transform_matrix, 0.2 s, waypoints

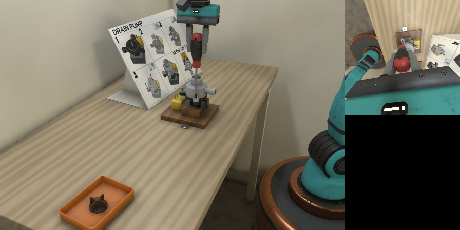R 562 122 250, 0 0 -100, 98 -20 0, 32. Camera 508 1040 526, 12 -87 -48, -99 -13 0
matrix: 0.201 0.980 -0.001 0.562 0.980 -0.201 0.001 0.122 0.001 -0.002 -1.000 0.250; gripper: 0.032

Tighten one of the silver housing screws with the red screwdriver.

matrix: 0.230 0.973 0.000 0.562 0.973 -0.230 -0.001 0.123 -0.001 0.000 -1.000 0.246; gripper: 0.022
